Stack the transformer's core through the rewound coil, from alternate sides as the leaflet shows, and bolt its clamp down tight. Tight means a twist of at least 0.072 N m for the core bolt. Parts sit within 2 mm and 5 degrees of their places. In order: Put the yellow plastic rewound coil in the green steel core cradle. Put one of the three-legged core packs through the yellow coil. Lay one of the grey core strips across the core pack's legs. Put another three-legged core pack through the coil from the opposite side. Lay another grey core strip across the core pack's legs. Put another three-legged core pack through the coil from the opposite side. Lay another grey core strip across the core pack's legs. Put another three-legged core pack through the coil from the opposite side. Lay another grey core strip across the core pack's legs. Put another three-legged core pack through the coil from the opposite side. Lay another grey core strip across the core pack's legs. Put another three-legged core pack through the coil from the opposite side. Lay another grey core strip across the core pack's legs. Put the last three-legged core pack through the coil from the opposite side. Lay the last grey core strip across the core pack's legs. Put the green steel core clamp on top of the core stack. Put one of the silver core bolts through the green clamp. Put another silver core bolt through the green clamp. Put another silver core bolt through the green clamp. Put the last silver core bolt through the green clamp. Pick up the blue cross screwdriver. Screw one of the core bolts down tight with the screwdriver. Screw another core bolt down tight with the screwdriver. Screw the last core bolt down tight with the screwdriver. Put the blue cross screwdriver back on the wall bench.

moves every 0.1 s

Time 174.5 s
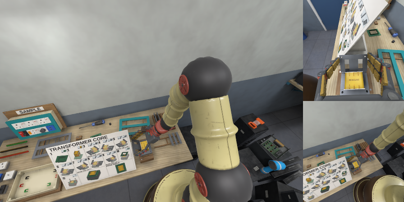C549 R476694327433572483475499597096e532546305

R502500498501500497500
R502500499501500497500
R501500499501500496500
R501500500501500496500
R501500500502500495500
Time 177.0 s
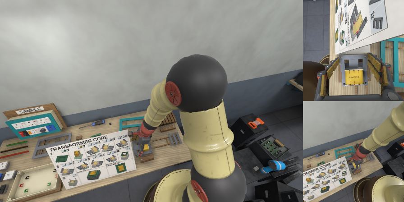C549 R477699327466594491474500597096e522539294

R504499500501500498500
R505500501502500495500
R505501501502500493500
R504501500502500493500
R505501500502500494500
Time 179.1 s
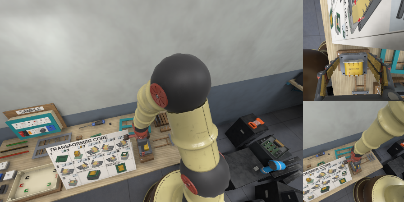C549 R484702329495600499474500597096e514539294

hold
hold
R501498499
hold
R501499499500500500514
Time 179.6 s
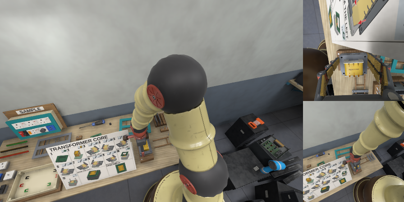C549 R484703329498600500474500597096e513539294

R501499499500500500510
hold
hold
hold
hold
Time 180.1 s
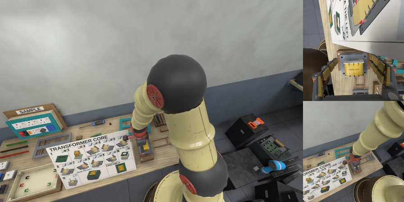C549 R484703329498600500474500597106e513539294

hold
hold
R505487500500500499500
R510478502
R517478505501500499500
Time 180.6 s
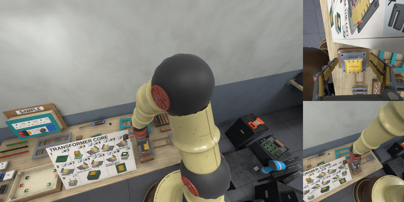C549 R486699329499600500474500597106e517537291

R523487507e516497494
R528495509
R531499509
R533500509
R533501509
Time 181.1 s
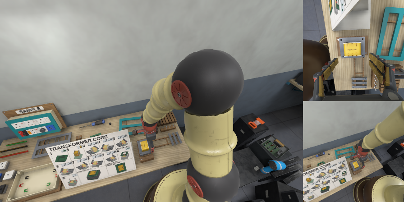C549 R499696334499600500474500597106e525534290

R532502510
R531503510
R530503511
R530503512
R530504513
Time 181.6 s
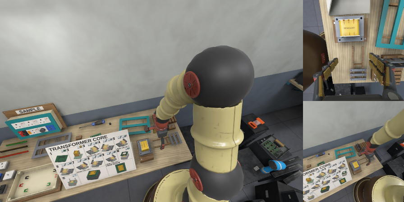C549 R515698340499600500474500597106e531535295

R530504513500501499500
R530504512
R530504512
R530505512
R529506512
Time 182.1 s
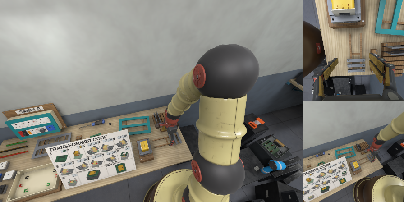C549 R529700346499600499475500597106e537537301

R524511510
R517517508
R509524505
R504529503
R502531501
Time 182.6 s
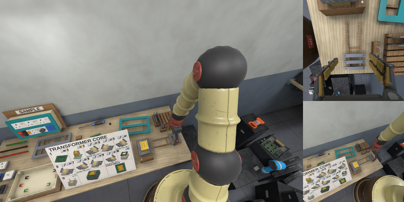C549 R537711350499600499475501597106e540544313

R503529501
R503518500
hold
R500498499
hold
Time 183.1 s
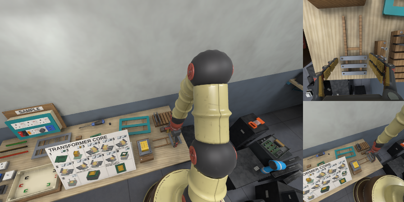C549 R538719351500600500475500597106e540550320

hold
hold
hold
R500499500
hold
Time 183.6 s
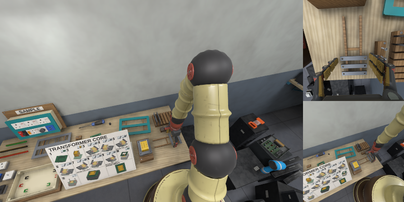C549 R537719351500600500475500597106e540550320

hold
hold
R500500498
R499502498
R498502498
R498502499
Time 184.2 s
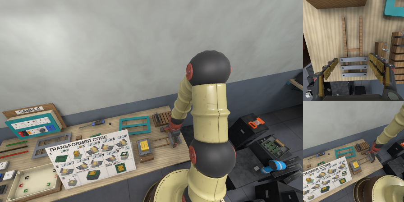C549 R537720351500600500475500597106e539551321

hold
hold
hold
R501498499500500500487
hold
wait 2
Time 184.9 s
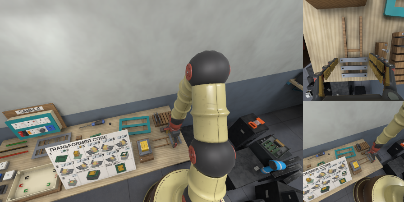C549 R537721351500600500475500597104e539551321

hold
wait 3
R500499499500500500496
hold
hold
hold
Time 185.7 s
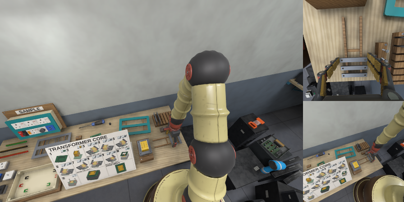C549 R537721351500600500475500597095e539551321

hold
hold
R500488499
R498477498
R493474496
R487479493
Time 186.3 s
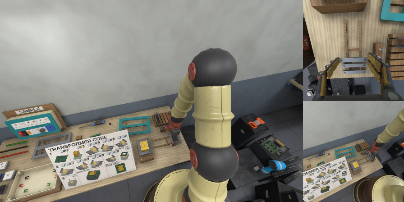C549 R535714350500600500475500597095e539546315

R482484492
R479486491
R478486489
R478486488
R478486487
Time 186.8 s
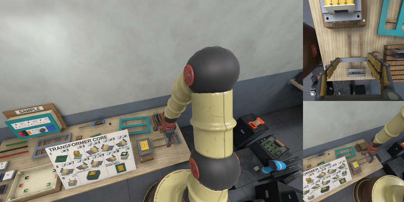C549 R525707345501600500475500597095e533541306

R478487488500500501500
R477486489
R478486488500499501500
R477487487
R477489487
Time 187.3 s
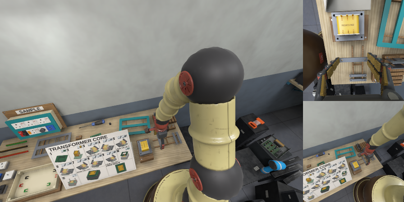C549 R513701339500600501474499597095e529537296

R476494488
R476498489
R479501490
R483500492
R488500494
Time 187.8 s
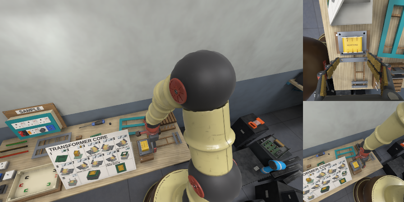C549 R501700334500600501474500597095e523537293

R492499496
R495499497
R498498498
hold
hold
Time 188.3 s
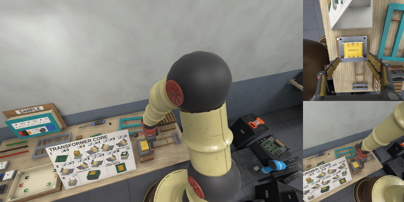C549 R498700333500600500474500597095e522537293

R501499499
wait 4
R502498499
hold
hold
R501498499
hold
R500499499
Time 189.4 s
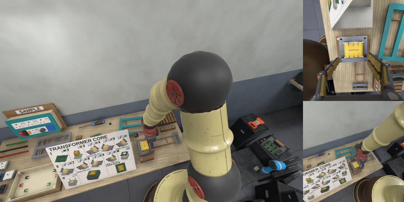C549 R498700333500600500474500597095e522537293

R500501500
R499502500
R498502500
hold
R500499499
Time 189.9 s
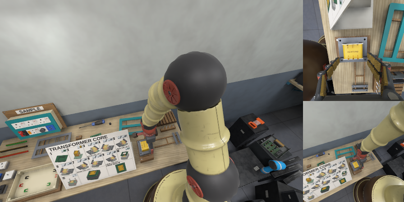C549 R497701333500600500474500597095e521538294

hold
hold
hold
R500499499499499500500
R499500499
hold
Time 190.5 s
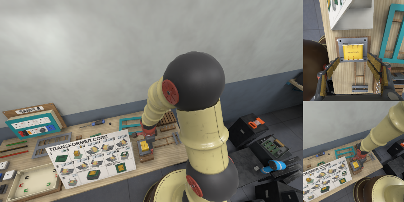C549 R497702333500600499473501596095e520538294

R500501499
R501501499
R501501499
hold
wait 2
R501499499500500500514
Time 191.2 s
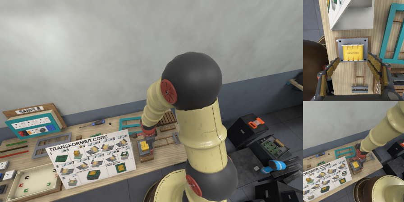C549 R497703332500600499473501596095e520538295

R501499499500500500510
hold
hold
hold
hold
hold
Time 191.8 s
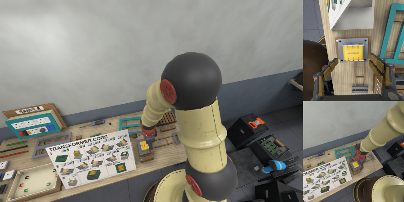C549 R497703332500600499473501596106e520539295

hold
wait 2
R502491500
R503484500
R503480499
R503480500500500501500
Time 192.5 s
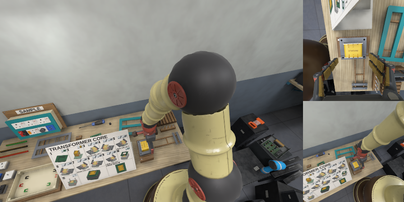C549 R497697332500600500473500596105e523536291

R506481503498500506500
R510482507497500510500
R513484511496500513500
R513485514497501513500
R512487516497501513500
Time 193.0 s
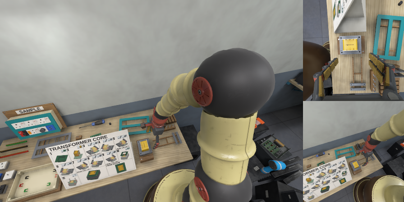C549 R502689338481598495474500597105e532533288

R511488518497500513500
R512489520496500513500
R513491522496500513500
R513493524497500513500
R512495525497500513500
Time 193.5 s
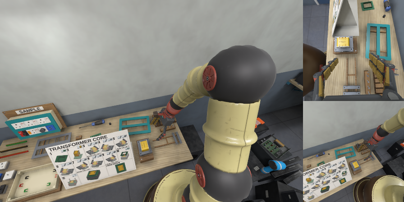C549 R508685349458590488474500596106e540536296

R512496526497500513500
R512497527497501513500
R511499527497501513500
R510501527497501513500
R510503528497500513500
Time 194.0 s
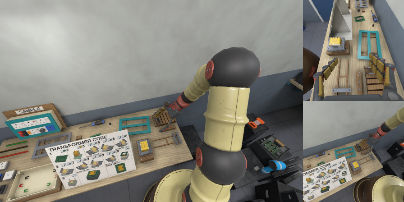C549 R513685364438577484474500597106e549545313

R509504528497500513500
R508506527497501514500
R507507526497501514500
R507509525497501513500
R507511524497500513500
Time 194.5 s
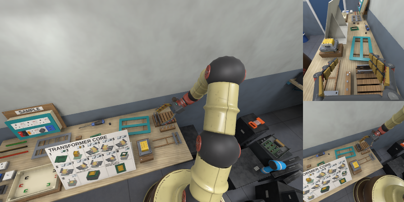C549 R517688377423561480474500597105e559560331

R506512523497500513500
R504513522497501513500
R503515520497501513500
R502517518497501513500
R501519516497501514500
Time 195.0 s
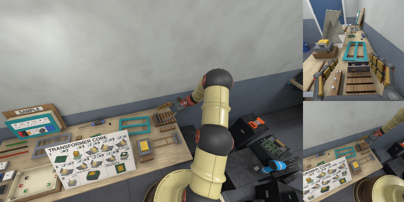C549 R519697389411538476474500597105e566582346

R499520514497501514500
R498521510496501513500
R497521507497501512500
R498519503498501508500
R498516501
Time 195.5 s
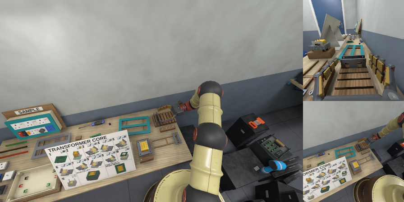C549 R519708393405518475474500597106e570606355

R499511499
R499508498
R500504498
R500502499
hold
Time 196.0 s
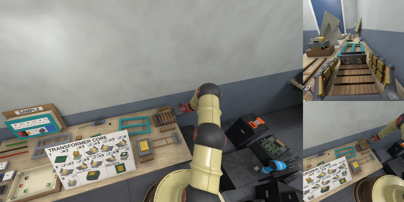C549 R519712393405518475475500597105e571610357

hold
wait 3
R498498498
hold
hold
hold
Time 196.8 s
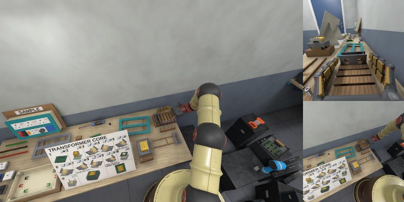C549 R518712393405518475475500597106e571610357

R497499498500500500497
R495500498
R494501497500500500507
R495501497
hold
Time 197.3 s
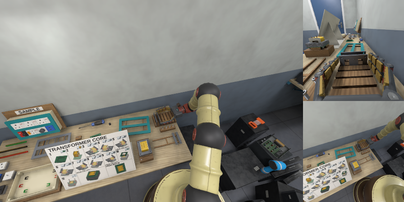C549 R517713392405518475475500597102e570610357

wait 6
R499498499500500500489
hold
hold
hold
hold
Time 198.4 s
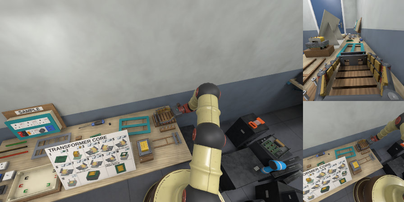C549 R516713393405518475475500597096e569610357

hold
hold
R500499499501500500495
hold
hold
R499492499
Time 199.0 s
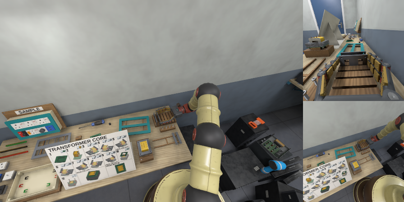C549 R517713393405518476475500597095e570610357

R499484499
R499479499
R500479498
R500476497
R501472495
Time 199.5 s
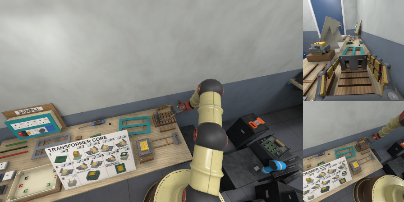C549 R517703392405519476475499597095e569602354

R501471493
R501473493501499500500
R500480490506498499500
R500486487513497498500
R501490485517496498500
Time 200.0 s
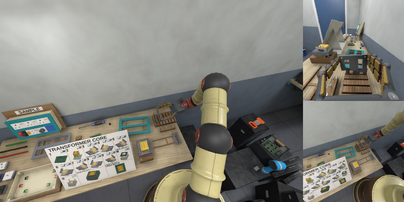C549 R517693387406523476473488595095e568589349

R502491484517495497500
R501492484517495497500
R500491485517495497500
R500492485517494497500
R500492485517494497500
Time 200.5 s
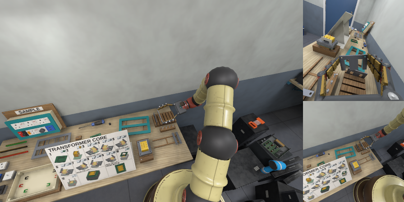C549 R518689380409535477463461584095e567577342

R500492485517494497500
R501491485516493497500
R500492485516492496500
R500493485516492496500
R500493485516492497500
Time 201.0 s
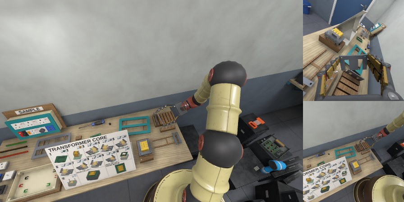C549 R518686373415547478451441564095e564566333

R500493485516492497500
R500494485515492497500
R499494485515491497500
R499495486515490497500
R500495486515490496500e493484489
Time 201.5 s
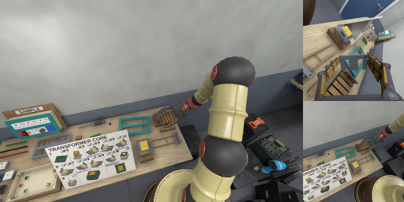C549 R518684366421557480440429537095e561557325

R500495487514490496500
R500495487514490496500
R500496486514490496500
R500495486514489497500
R500495486514489497500
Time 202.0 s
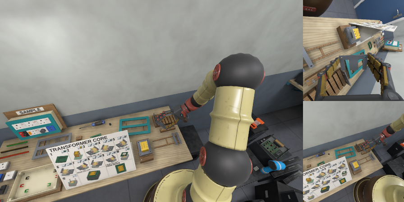C549 R518684359428567482431428506095e557550316

R499496487513489496500
R499496487513488496500
R500497488513487496500
R500498488512488496500
R499499488512488496500
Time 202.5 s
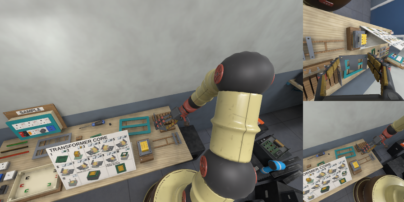C549 R518684353437576484428435475095e553545307

R498499488512487496500
R498499489511487496500
R498499490511487496500
R499500489511486496500
R499501489511486495500
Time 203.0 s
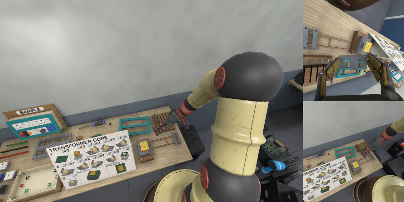C549 R517684348446583486434449445095e549541299

R498501489510486495500
R498501490510486496500
R498502491509486496500
R498502491509485495500
R497503491509485495500
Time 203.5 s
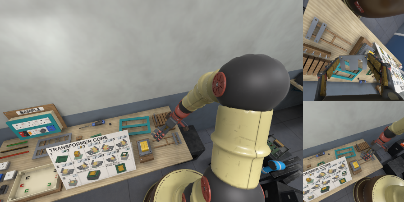C549 R516686344457590489448466422095e545538293

R497503491509485495500
R497504491508485495500
R497503492507485495500
R498504493507485495500
R498505493507484495500
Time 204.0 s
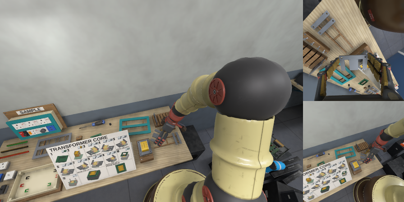C549 R514690340469595492469482407095e541537288

R497505493507484495500
R496505493506484495500
R496506493506484495500
R496507494505484495500
R496507495505484495500
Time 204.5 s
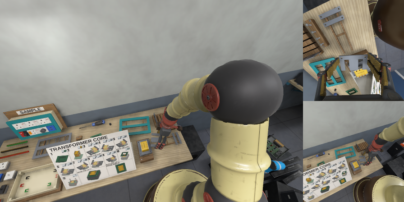C549 R512694337480598494497493400095e538537287

R496508496505484494500
R496509496504484494500
R497508497503486495500
R498506498502489497500
R499504498502492498500
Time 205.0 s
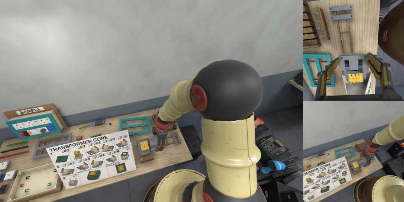C549 R510699336490599496521498402095e533539289

R500503498501495498500
R500501498501497499500
R500500499
R500498499500499500500
hold
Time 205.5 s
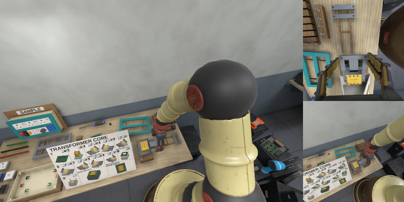C549 R509700335492600497526499403095e532539290

R501498500
hold
hold
hold
R502498499
R503498499
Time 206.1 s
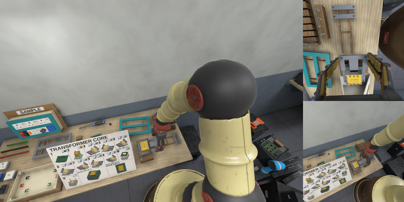C549 R510700336492600497526499403095e532539290

hold
hold
hold
R499499500
R498501499500500502500
R498501499
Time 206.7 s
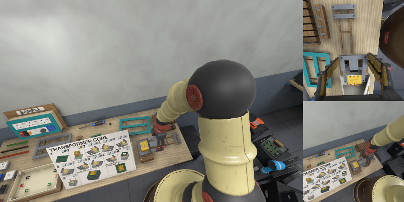C549 R509700336492600497526499403095e532540291

R498501499500500502500
R497501499500500502500
R497502498500500503500
hold
hold
